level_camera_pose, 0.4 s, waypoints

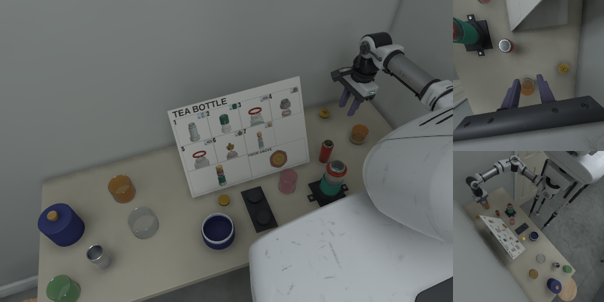R 340 780 758, -12 99 -5, -41 0 91, 34. Base. Camera 951, -5 79 61, 100 6 0
R585695440488599495459500591034 B500500500

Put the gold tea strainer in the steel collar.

R583701454482598501502500600034
